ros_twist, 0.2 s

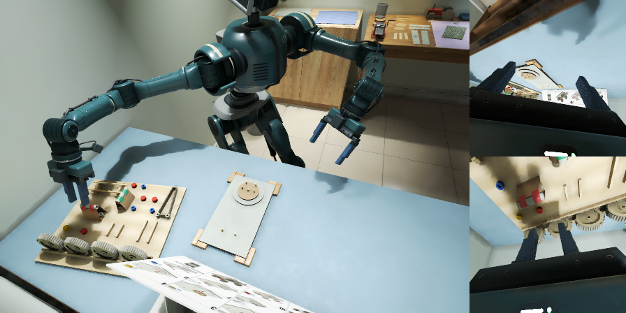R 152 -789 138, 21 -29 -93, 83 56 1, 37. L 485 -107 127, -10 -56 -82, 98 -18 0, 110. Base. Camera 825 -676 712, -61 40 -69, 61 79 -9

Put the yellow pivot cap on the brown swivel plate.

right_twist: {linear: {x: -0.104, y: -0.189, z: -0.006}, angular: {x: -0.12, y: -0.06, z: 0.05}}
right_gripper: {position: 0.034}
left_twist: {linear: {x: 0.000, y: 0.000, z: 0.000}, angular: {x: 0.00, y: 0.00, z: 0.00}}
left_gripper: {position: 0.110}
cmd_vel: {linear: {x: 0.000, y: 0.000}, angular: {z: 0.00}}
